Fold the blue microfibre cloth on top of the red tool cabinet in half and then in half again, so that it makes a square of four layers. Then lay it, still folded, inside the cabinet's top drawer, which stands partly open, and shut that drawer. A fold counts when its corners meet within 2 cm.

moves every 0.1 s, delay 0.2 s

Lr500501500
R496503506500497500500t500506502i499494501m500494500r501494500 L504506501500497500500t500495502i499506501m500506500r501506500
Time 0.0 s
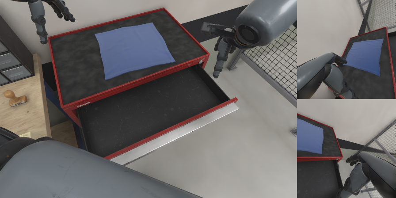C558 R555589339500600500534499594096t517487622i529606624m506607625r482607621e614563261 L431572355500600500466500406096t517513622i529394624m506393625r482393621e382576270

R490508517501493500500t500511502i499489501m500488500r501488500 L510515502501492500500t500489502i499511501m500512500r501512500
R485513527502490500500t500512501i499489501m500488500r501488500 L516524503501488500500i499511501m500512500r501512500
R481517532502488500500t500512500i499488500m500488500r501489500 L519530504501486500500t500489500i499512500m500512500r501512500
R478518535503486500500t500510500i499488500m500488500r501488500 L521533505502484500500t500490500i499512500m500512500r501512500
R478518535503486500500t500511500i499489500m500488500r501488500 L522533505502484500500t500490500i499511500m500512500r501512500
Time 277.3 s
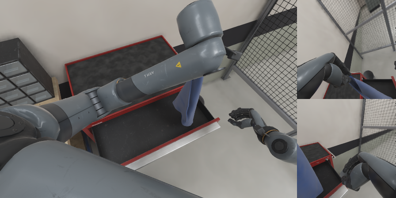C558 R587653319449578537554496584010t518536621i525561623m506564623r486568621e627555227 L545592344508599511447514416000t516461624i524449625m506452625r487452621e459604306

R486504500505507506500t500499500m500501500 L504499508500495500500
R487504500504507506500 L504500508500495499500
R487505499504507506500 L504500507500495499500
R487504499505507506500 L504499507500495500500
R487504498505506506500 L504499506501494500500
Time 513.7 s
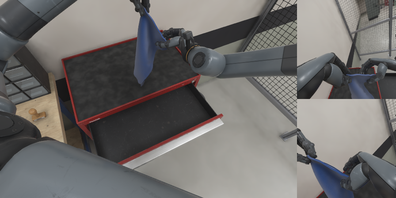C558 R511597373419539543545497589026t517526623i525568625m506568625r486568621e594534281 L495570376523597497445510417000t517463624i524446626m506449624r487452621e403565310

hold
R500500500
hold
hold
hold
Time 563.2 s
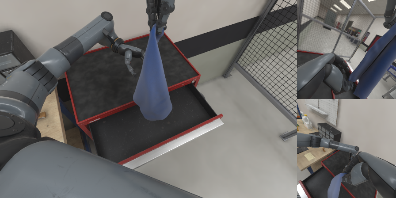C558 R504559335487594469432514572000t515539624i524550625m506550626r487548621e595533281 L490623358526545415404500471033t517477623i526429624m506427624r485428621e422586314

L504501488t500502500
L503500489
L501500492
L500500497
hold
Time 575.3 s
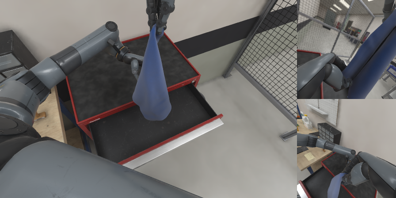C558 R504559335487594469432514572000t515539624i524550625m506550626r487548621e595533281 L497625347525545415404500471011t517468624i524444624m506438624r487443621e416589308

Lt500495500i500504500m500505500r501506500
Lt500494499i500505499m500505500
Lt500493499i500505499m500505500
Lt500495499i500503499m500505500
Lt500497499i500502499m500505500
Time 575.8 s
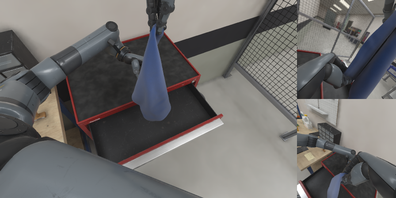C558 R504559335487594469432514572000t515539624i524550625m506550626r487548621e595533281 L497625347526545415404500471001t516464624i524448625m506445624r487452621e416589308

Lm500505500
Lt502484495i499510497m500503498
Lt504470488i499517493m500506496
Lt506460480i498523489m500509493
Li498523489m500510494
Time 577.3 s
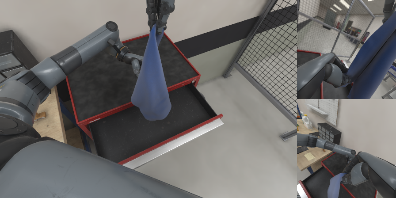C558 R504559335487594469432514572000t515539624i524550625m506550626r487548621e595533281 L497625347526545415404500471000t516462624i524449625m506449624r487453621e416589308

hold
hold
hold
hold
hold
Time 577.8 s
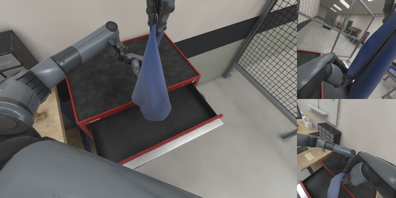C558 R504559335487594469432514572000t515539624i524550625m506550626r487548621e595533281 L497625347526545415404500471000t516462624i524449625m506449624r487453621e416589308

R500500501501500500500 L498499505502499500500
R501500503503501501500 L495497511503498500500e498493504
R502499504504501501500 L492494517505497500500
R503499504505502501500 L491493522507496501500
R504499504505502501500 L490492524508496501500
R504499504506502502500 L490490525508495501500
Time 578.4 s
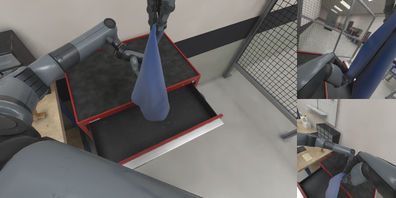C558 R505559337486595473433511573000t515539624i524550625m506550626r487548621e596533280 L495624352528549417405501469000t516461624i524449625m506449624r487453621e415587310

R505499503506502502500 L491489525508495501500
R505500502506503502500 L491488524508495501500
R506501502506503502500 L491486524509495501500
R507502502507502502500 L492485524509494502500
R508502501507502502500 L493485523509494502500
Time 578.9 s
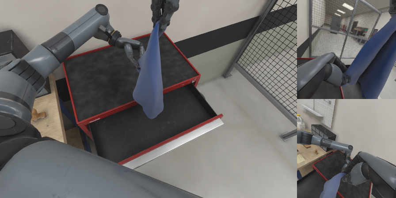C558 R507559339482597484436501577000t515539624i524550625m506551626r487548621e600534277 L490619366534561428408504460000t516461624i524448625m506449624r487453621e415582312

R508503500506503501500 L493484522509494502500
R509504501506504501500 L494483521510494502500
R510504503506504501500 L495482521511494503500
R511502504506504501500 L496480520511494503500
R511501505506504500500 L497479520511494503500
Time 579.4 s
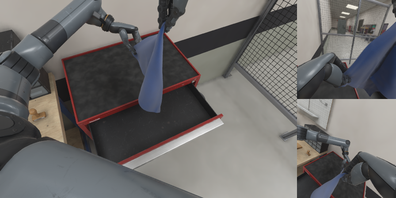C558 R511561341478598497441489580000t515539624i524550625m506551626r487548621e606535272 L486611379539573444413509452000t516461624i524448625m506449624r487453621e413577313

R512502505505504500500 L497478519510494504500e495486502
R513503506505504501500 L497478518510494504500e495485502
R513504506505504501500 L498477517510494503500
R514504507506505500500 L499476516511494503500
R514506506506505500500 L499474514511494503500
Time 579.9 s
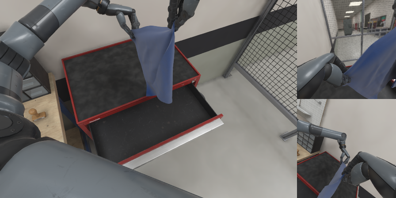C558 R517562344477597509447480582000t515539624i524550625m506551626r487548621e610536267 L485600390538585464418513444000t515461624i524448625m506449624r487453621e411571314

R514508504506504501500 L499474512511494504500
R513511503506504501500 L500474510510494504500
R513514502505505502500 L500474507510494504500
R512516502504506503500 L500474506509494504500
R510517503504506504500 L500476505508494504500
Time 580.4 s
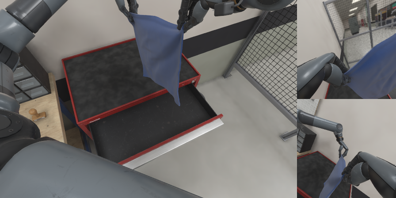C558 R524567348477595522454470584000t515540624i524550625m506551626r487548621e615538261 L484587398535592485424519438000t515461624i524448625m506449624r487453621e408565314

R507516503503505504500 L500480503507495503500
R506515503502505503500 L500482502506496503500
R504512503502504502500 L500485502504497502500
R503510503501503502500e501501499 L499488502504497502500e497490500
R502506501 L499493501
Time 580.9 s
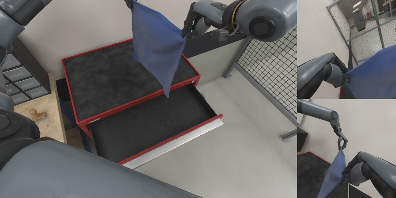C558 R529575350473591530465461585000t515540624i524550625m506551626r487548621e618541257 L484575401529596502429523434000t515461624i524448625m506449624r487453621e405559313

R501502500500501500500
hold
R501501499
hold
hold
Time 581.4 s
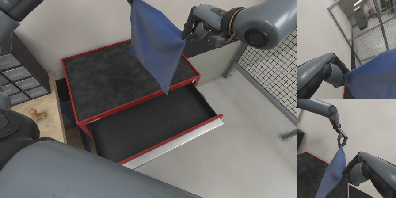C558 R529577351472590533468459585000t515540624i524550625m506551626r487548621e618542257 L484571401527596507430524433000t515461624i524448625m506449624r487453621e404556313

hold
hold
hold
hold
hold
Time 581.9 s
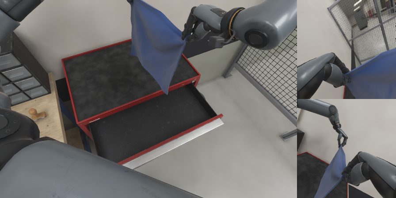C558 R529577351472590533468459585000t515540624i524550625m506551626r487548621e618542257 L484571401527596507430524433000t515461624i524448625m506449624r487453621e404557312

hold
hold
hold
hold
hold
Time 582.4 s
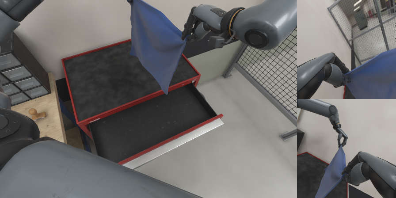C558 R529577351472590533468459585000t515540624i524550625m506552626r487548621e618542257 L484571401527596507430524433000t515461624i524448625m506449624r487453621e404557312

R503506502501502502500 L499495500500499500500
R504512504503504504500 L500489499500497500500
R504517506504505506500 L502484499499496500500
R503519507504506508500 L503483498499495500500
R502522508504506508500 L503484497500495500500
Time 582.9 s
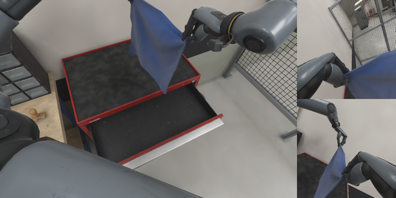C558 R530579352470589535471456585000t515540624i524550625m506552626r487548621e618544257 L485569401527596507431525432000t515461624i524448625m506449624r487453621e404556312

R500525509505505507500 L503486496500495500500
R498526510504504507500 L503487496499495500500
R496526510502504506500 L503488495498496500500
R495526510502504506500 L504489494498496500500
R495525509502503506500 L504490494498496499500
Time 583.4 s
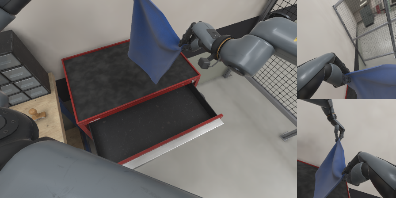C558 R529591358461580545485446583000t515540624i524550625m506552626r487548621e618558257 L487562399526596509438524425000t515461624i524449625m506449624r487453621e404553313

R494522508502503505500 L504491493498496499500
R493520507501503504500 L503492493499496500500
R494519506501503504500e487534497 L503494493499497500500
R494517505501502504500e486536493 L503495494499498499500
R496515504501502503500e486531493 L502495495499498499500
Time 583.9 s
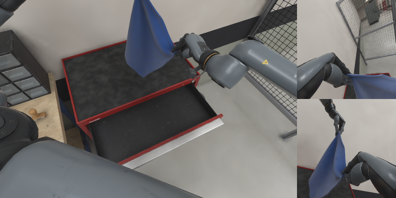C558 R525602363456574550495442581000t515540624i524550625m506552626r487548621e612575258 L489558395526596508443522420000t515461624i524449625m506449624r487453621e404551313

R497512503500502502500e489523495 L502496496499498500500
R499509501e493514497 L500497497
Re497506498
R501504500500501500500
hold
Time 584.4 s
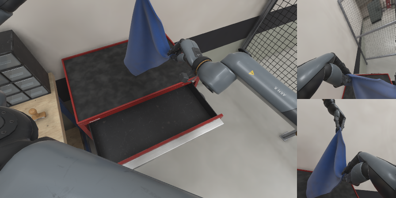C558 R522607365453571552499440580000t515540624i524550625m506552626r487548621e607588256 L491557393526596507446520418000t515461624i524449625m506449624r487453621e403550312

hold
hold
hold
hold
hold
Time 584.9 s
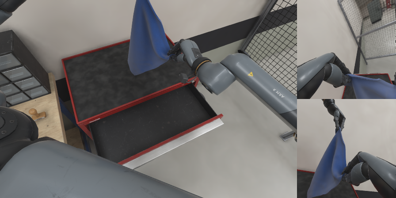C558 R522607365453570553500440580000t515540624i524550625m506552626r487548621e606589255 L491557392526596507446520418000t515461624i524449625m506449624r487453621e403550312

hold
hold
hold
hold
hold
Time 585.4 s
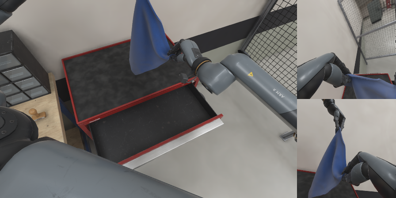C558 R522607365453570553500440580000t515540624i524550625m506552626r487548621e606589255 L491557392526596507446520418000t515461624i524449625m506449624r487453621e403550312

hold
hold
hold
hold
hold
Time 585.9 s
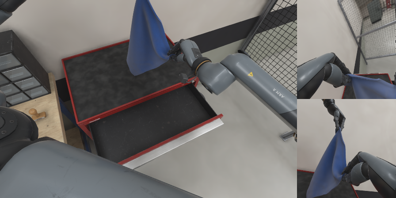C558 R522607365453570553500440580000t515540624i524550625m506552626r487548621e606589255 L491557392526596507446520418000t515461624i524449625m506449624r487453621e403550312

hold
hold
hold
hold
hold
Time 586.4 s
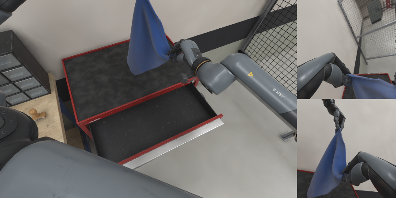C558 R522607365453570553500440580000t515540624i524550625m506552626r487548621e606589255 L491557392526596507446520418000t515461624i524449625m506449624r487453621e403550312

hold
hold
hold
hold
hold
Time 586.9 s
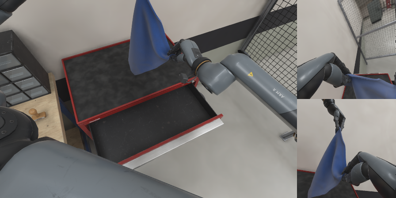C558 R522607365453570553500440580000t515540624i524550625m506552626r487548621e606589255 L491557392526596507446520418000t515461624i524449625m506449624r487453621e403550312

hold
hold
hold
hold
hold
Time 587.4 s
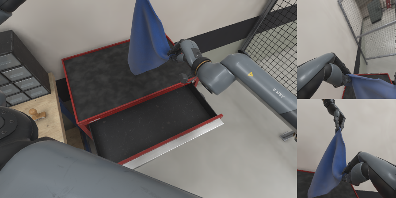C558 R522607365453570553500440580000t515540624i524550625m506552626r487548621e606589255 L491557392526596507446520418000t515461624i524449625m506449624r487453621e403550312

hold
hold
hold
hold
hold
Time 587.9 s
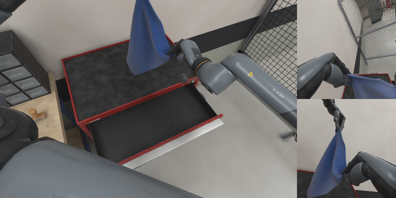C558 R522607365453570553500440580000t515540624i524550625m506552626r487548621e606589255 L491557392526596507446520418000t515461624i524449625m506449624r487453621e403550312

hold
hold
R499504501
R496504503t505526487i499486493m500493495r500505501
R495504505t503503497i501506500m500508498r499516501e493506504
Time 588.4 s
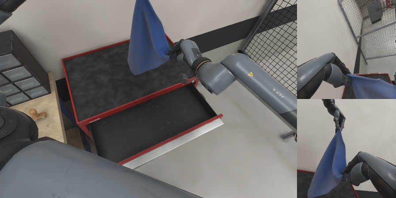C558 R522607365453570553500440580000t515540624i524550625m506552626r487548621e606589255 L491557393526596507446520418000t515461624i524449625m506449624r487453621e403550312

R495504505t502483499i502519500m500516499r498521501e492508503 L499497501
R495504504t502479500i502522500m500520500r498521500e492508502
R495502504t501478501i502520499m500517499r499511499e492507502
R497500503t500490500i501508499m500508499r499505499e495504502
R500499500t500498500i500501500m500501499e499502500
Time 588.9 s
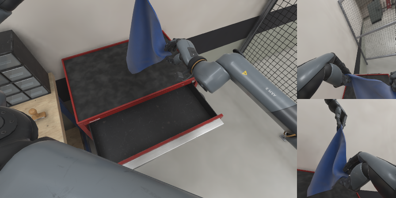C558 R519609368453571553500440580028t517525623i526569625m506570625r485571622e603592257 L491556393526596507446521418000t515461624i524449625m506449624r487453621e404550312

R507497494m500498500e504502492
R514495488e510499486
R518493485e516494484
R519493484500500501500e517492484
R516498488497501504500e512496486
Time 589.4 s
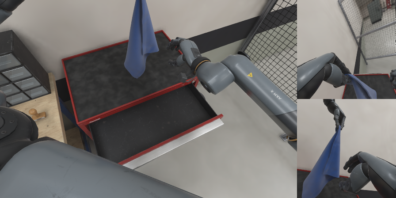C558 R523607365453571553500440580037t517520623i526573625m506573624r485573621e604593254 L491557393526596507446520418000t515461624i524449625m506449624r487453621e404550312

R512503493494503507500e505501489
R507508498492504509500e500505493
R503511500492505510500e496508495
R502512501491505511500e494510496
R503512501491505512500e494510497
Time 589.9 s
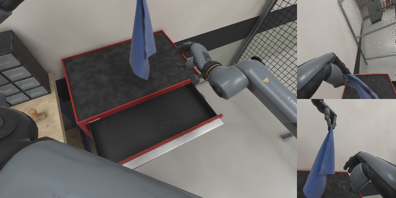C558 R529608360448570549510449585037t517520623i526573625m506573624r485573621e608592248 L491556393526596507446520418000t515461624i524449625m506449624r487453621e404550312

R503511501491505512500e494509497
R503512501491506511500e494509497
R503512501491506511500e494508497
R503512501491505511500e494508497
R502512501491505512500e494508497
